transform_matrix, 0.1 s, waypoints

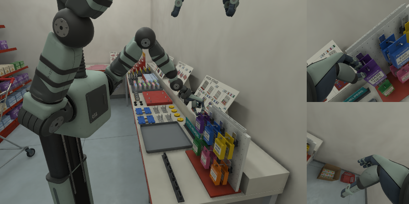R 526 -212 1554, 0 0 -100, 100 0 0, 81, tips 13 -10 103, 18 89 104, 3 89 105, -11 90 102. L 536 312 1099, 22 -17 -96, -88 -46 -12, 7, tips 13 -27 105, 20 -47 106, 6 -48 106, -8 -35 49. Base. Camera 545 -596 1523, -26 89 -38, 96 28 0
right matrix: 0.000 1.000 -0.002 0.526 1.000 0.000 0.000 -0.212 0.000 -0.002 -1.000 1.554; gripper: 0.081; thumb: 0.013 -0.010 0.103; index: 0.018 0.089 0.104; middle: 0.003 0.089 0.105; ring: -0.011 0.090 0.102
left matrix: 0.417 -0.881 0.224 0.536 -0.873 -0.457 -0.170 0.312 0.252 -0.125 -0.960 1.099; gripper: 0.007; thumb: 0.013 -0.027 0.105; index: 0.020 -0.047 0.106; middle: 0.006 -0.048 0.106; ring: -0.008 -0.035 0.049
base: 0.000 0.000 0.000

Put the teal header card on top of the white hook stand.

right matrix: 0.000 1.000 -0.001 0.526 1.000 0.000 0.000 -0.211 0.000 -0.001 -1.000 1.554
left matrix: 0.417 -0.881 0.224 0.536 -0.873 -0.457 -0.170 0.312 0.252 -0.125 -0.960 1.100; gripper: 0.012; thumb: 0.012 -0.024 0.104; index: 0.020 -0.048 0.106; middle: 0.006 -0.049 0.106
base: 0.000 0.000 -0.001
